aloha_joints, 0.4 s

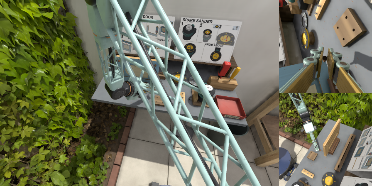R joints -45 52 121 -91 56 89, 700 266 897, 64 -54 -55, -34 44 -83, 11. Torso joints 155. Camera 56 226 1582, 64 14 -75, 21 -98 0
[-0.779, 0.913, 2.120, -1.594, 0.983, 1.562, 0.06, 0.155]

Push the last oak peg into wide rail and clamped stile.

[-0.771, 0.960, 2.107, -1.719, 1.029, 2.077, 0.00, 0.155]
